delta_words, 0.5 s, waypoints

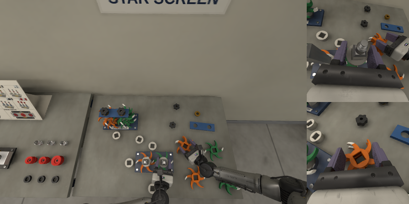R 205 854 84, -50 45 74, 83 0 56, 67. L 54 758 -9, 13 45 88, 99 0 -15, 51. Base. Head 0 66. Camera 918, 0 91 41, 100 0 0

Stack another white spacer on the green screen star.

R left 1 down 11 near 1 tipaway 0 L left 2 down 68 tipaway 0 close 8 B500500500 E500500
